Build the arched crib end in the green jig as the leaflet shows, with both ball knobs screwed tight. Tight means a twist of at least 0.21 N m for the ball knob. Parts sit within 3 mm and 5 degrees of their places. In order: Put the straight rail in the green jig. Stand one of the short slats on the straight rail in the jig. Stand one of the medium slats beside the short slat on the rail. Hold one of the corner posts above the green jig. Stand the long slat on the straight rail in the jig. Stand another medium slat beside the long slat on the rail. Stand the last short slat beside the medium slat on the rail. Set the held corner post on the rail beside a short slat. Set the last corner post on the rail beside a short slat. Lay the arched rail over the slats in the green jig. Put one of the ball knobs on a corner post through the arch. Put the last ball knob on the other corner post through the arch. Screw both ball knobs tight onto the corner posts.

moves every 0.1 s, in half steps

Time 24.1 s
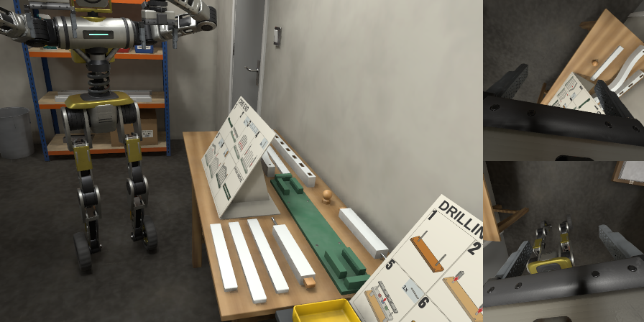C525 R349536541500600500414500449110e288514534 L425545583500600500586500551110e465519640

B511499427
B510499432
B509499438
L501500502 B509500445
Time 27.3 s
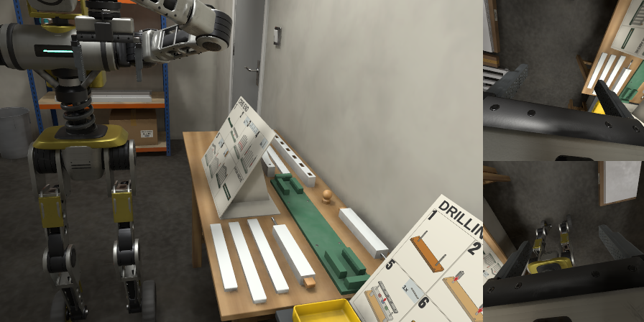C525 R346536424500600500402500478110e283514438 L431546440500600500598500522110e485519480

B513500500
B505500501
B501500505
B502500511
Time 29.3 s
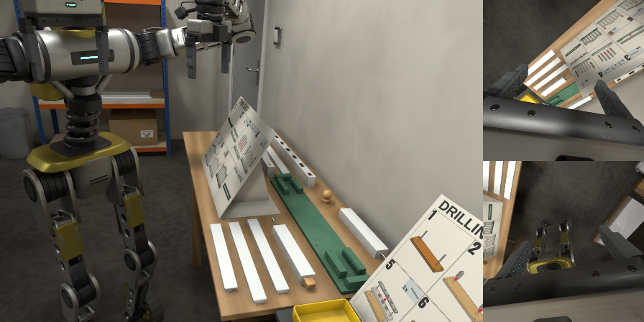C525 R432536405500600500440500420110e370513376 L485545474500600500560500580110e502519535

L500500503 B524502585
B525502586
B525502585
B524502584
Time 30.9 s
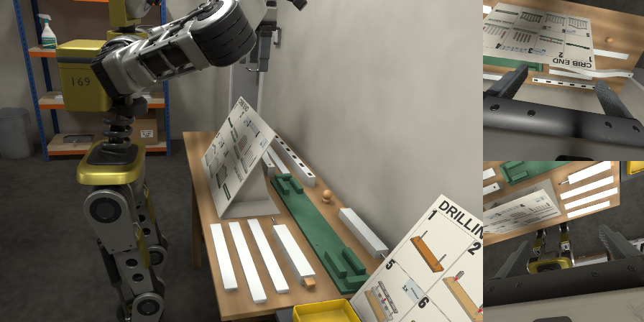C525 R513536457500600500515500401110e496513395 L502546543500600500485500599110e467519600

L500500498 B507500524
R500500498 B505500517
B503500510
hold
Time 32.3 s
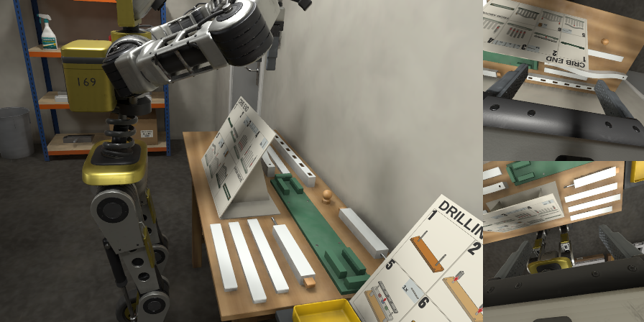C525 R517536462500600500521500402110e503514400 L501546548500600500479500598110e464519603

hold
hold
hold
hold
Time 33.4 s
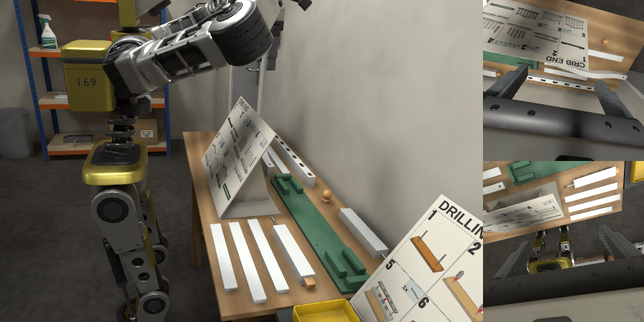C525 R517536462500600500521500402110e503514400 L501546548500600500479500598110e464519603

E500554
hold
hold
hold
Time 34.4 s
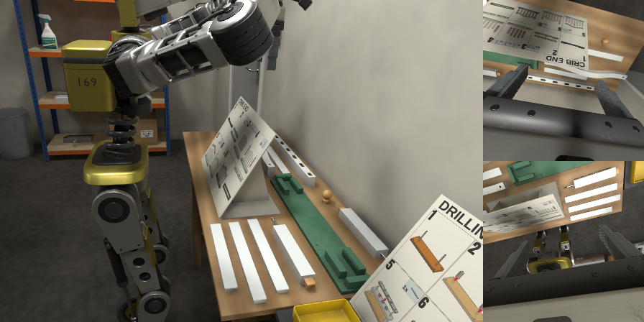C525 R518536463500600500521500402110e504514400 L502545548500600500479500598110e464519603

B535500504
B541500504
B536500504
B521500502
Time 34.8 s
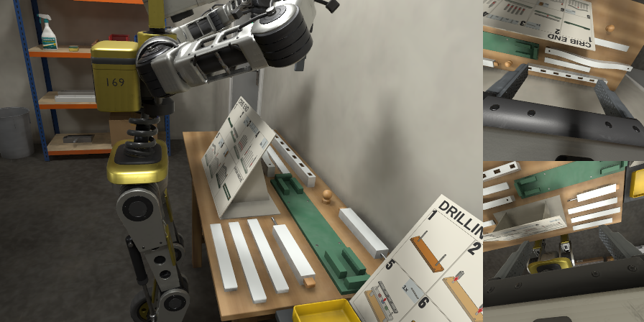C525 R535536468500600500522500402110e519514404 L518546553500600500478500598110e478519606

hold
hold
hold
hold
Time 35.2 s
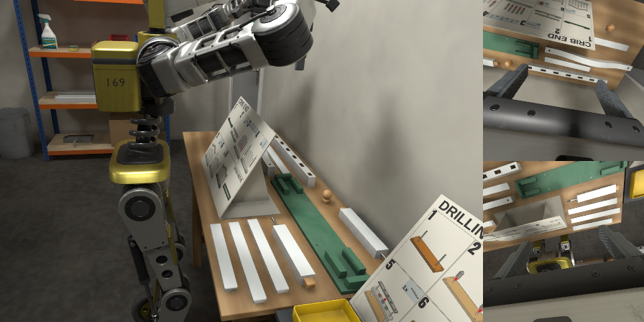C525 R534536467500600500522500402110e521514404 L517546552500600500478500598110e479519607

hold
hold
L500500500
R502504502502506502500 L505508505498494502500
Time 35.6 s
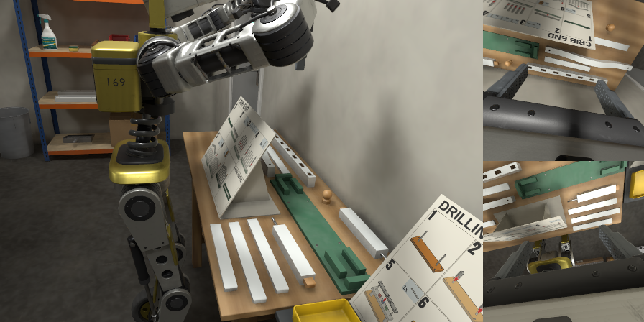C525 R534536467500600500522500402110e521514404 L517546552500600500478500597110e479519607

R505508503503512505495e495494497 L510516512495488503493e486500509
R509512506505520507500e491490494 L515528524493478503500e474496517
R512514509506528510494e491488494 L518536531489470504495
R514518511506532510500e491488494 L521542533487466503500
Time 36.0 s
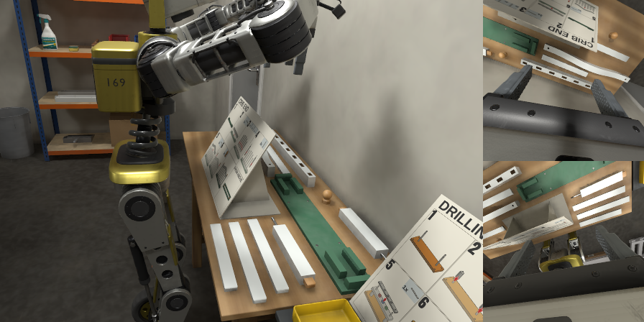C525 R536538469495600503508504400101e520512403 L520551557498600494464505593098e475520610

R516520512506532510496e491490494 L525544534488466506494
R516520510508532510500 L527542535488466506500
R516520510508532512496 L527542535489466504495
R514520509508532512500 L525540536489466504500e480518514
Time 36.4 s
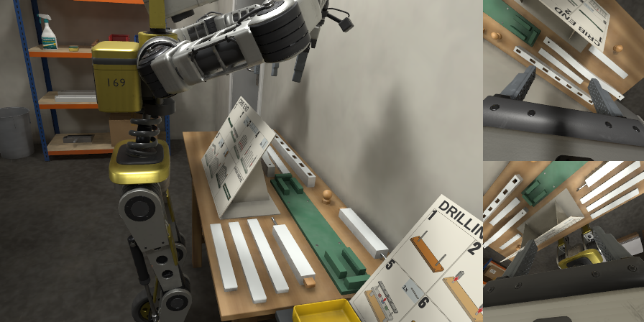C525 R540543471488599511480509402093e519512402 L526561565497599484439511578087e472526613

R514518509508532510497 L527540537487466503495
R514518509508530510500 L527540535487466503500
R516520512506530512496 L527542535488466506495
R518522512506532512500 L525542534488466506500
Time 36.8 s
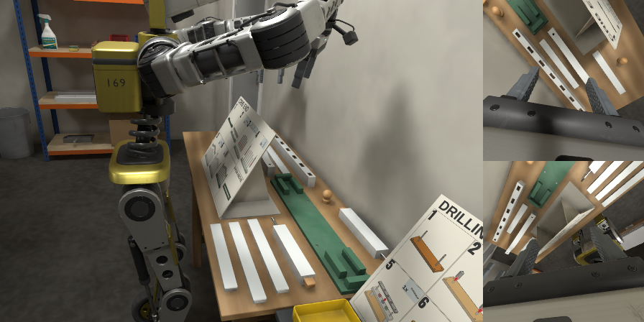C525 R543547473483597519458511410086e520515402 L532570573499597474420515559077e468530616

R516520512508532510496e499506494 L525542534489466504494
R514518509508532510500 L525542534489466504500
R514516509508532510496 L525542534489466504495
R518518512506532512500 L527544535487466505500
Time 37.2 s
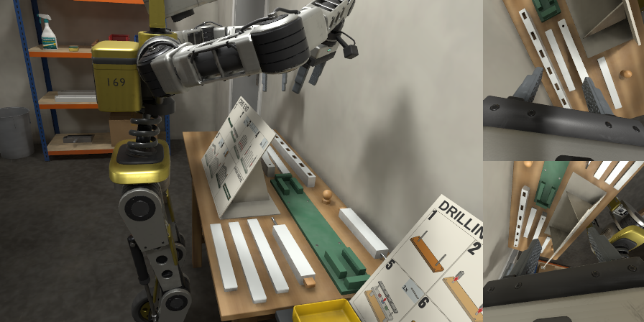C525 R546551476482594529436511424078e520517400 L538579580503594466408516535066e467535617

R518518512506532512496 L527544535487466505495
R518518512508530510500 L527546533489468504500
R516518510508530510496 L528552529491468504495
R516518510508532510500 L528564523490470508500
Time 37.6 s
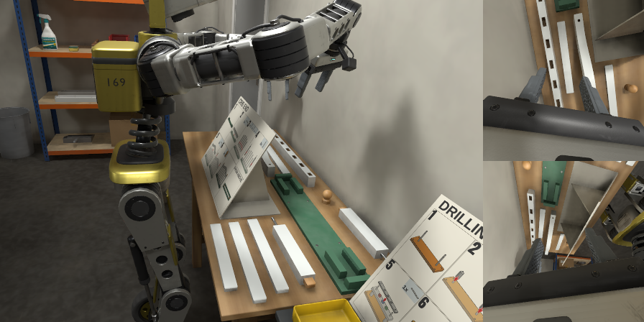C525 R550555478482591538420509441070e520520399 L544590587509591459402514511056e467539617

R518518512506532510496 L529576517490472510496
R518516512506532512500 L528588510490472508500
R518516512508532512496 L528596504490474508496
R518518510508532510500e495506493 L528600504490474510500e534538477
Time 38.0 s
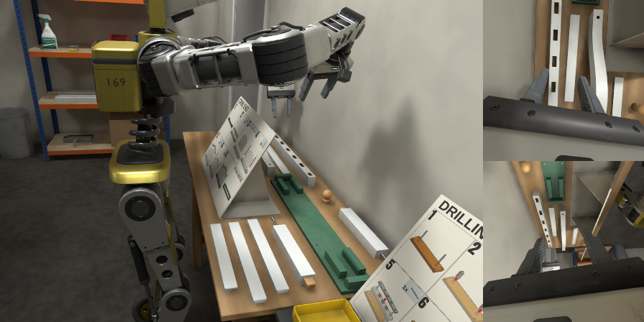C525 R554559481485587546408504462062e520522398 L550609589510588454401507490048e472547614

R518518510506530510500 L525596506492476510500
R514512509505524507500 L520574504494480509500
R509510506505516505500 L512550503497486505500
R504504501503508503500 L506524501
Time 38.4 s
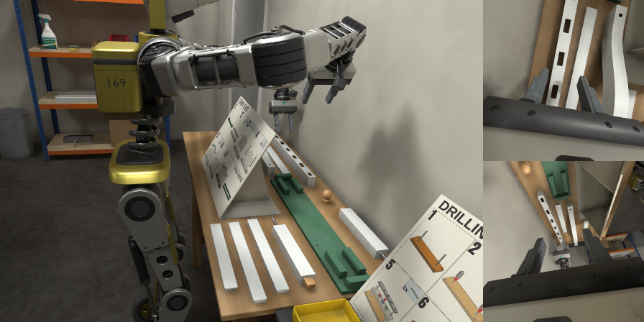C525 R557561482488585552403500477062e520523397 L553624590511587451403500477048e478554609

R500502500500502500503 L502506500500498500503
R500500500500500500500
R500500500500500500496 L500500500500500500496
hold
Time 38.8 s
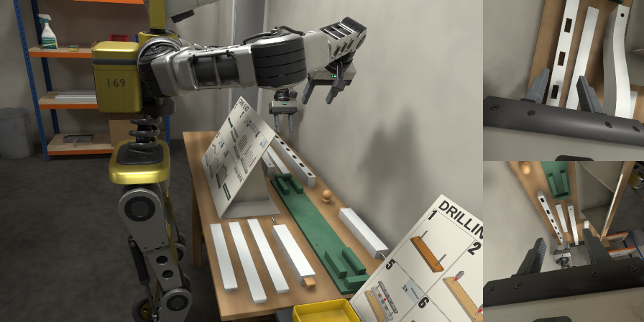C525 R557562482488585552403500478061e520524397 L553624590512587451403500477046e478555609

hold
hold
L502512500
L502526500
L504542501
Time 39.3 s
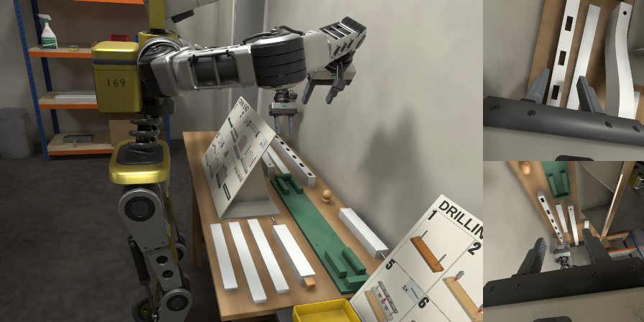C525 R557561482488585552403500477061e519524397 L554626590511587451403500477046e479556608

L505554503
L506558501
L504554501
L502548500
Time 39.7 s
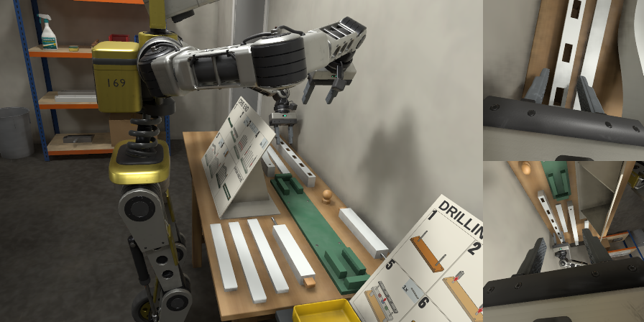C525 R557561482488585552403500477061e519524397 L555638590511587451403500477046e483563602

L502544502
L502534502
L500522500
L500510500
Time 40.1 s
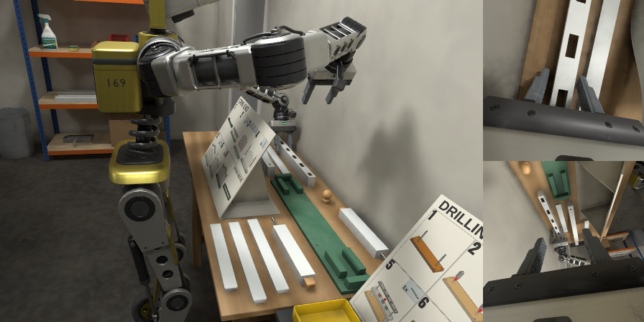C525 R557561482488585552403500477061e519524397 L555645590511587451403500477046e486567598

hold
L500500500
hold
L500500500500500500460
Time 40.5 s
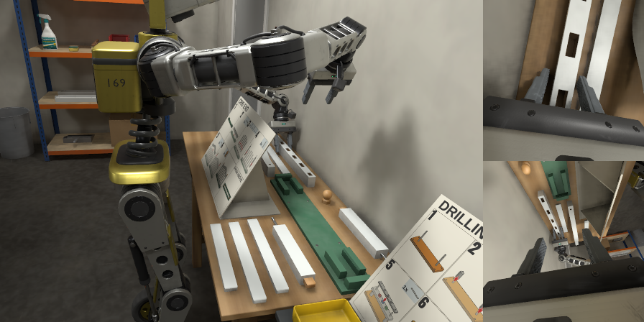C525 R557561482488585552403500477061e519524397 L555646590512587451403500477046e486567597

L500500500500500500460
L500500500500500500465
hold
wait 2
L500488500
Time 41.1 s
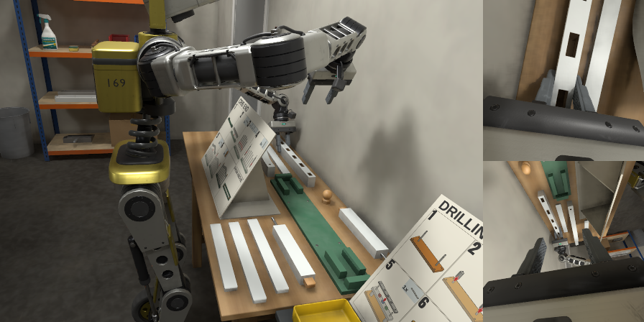C525 R557561482488585552403500477061e519524397 L555646590512587451403500477028e486567597

L500476500
L498456502
L492440500
L488426497
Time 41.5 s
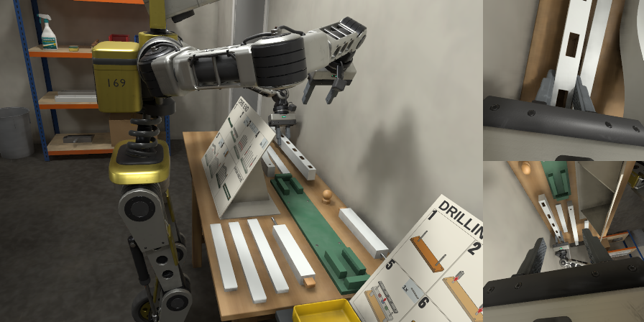C525 R557561482488585552403500477061e519524397 L554636590512587452403500477028e482562603

L485420493
L482412490
L480406487
L480404481e467452529
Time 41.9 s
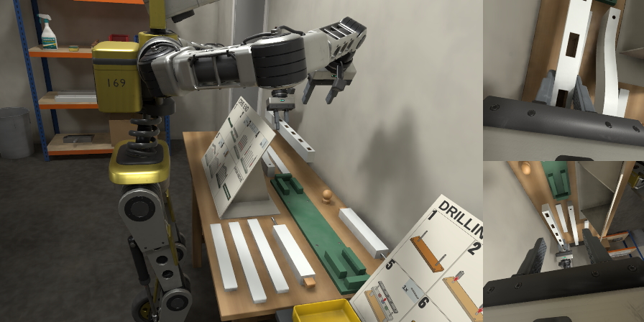C525 R557561482488585552403500477061e519524397 L550620589512587452403500477028e474553612

L483408474
R500500500 L486418462
L489432448
L493444431
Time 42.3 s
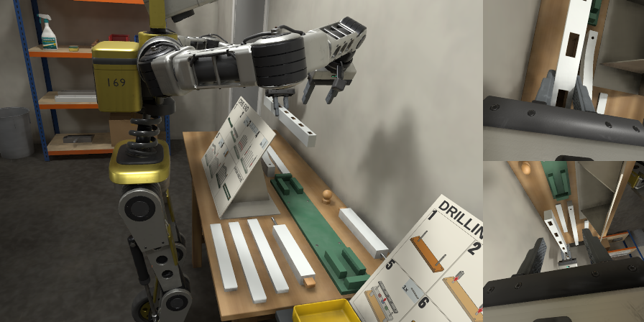C525 R557561482488585552403500477061e520523397 L547601579512587452403500477028e470545616

L496452417
L500458410
L500460408e523480489
L501460406
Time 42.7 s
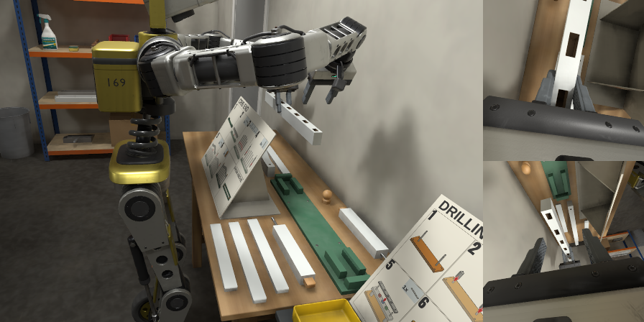C525 R557561482488585552403500477061e520523397 L547592560512587452403500477028e473541614

L501458406
L500458408
L500458410
L502464408
